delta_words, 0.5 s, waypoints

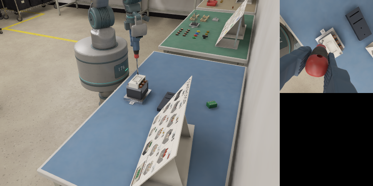R -28 454 1052, 5 100 0, 26 -1 -96, 31. Base. Camera 732, -1 57 82, 100 2 0

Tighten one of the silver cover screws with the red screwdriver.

R left 3 down 1 away 2 cw 12 close 31 B500500500
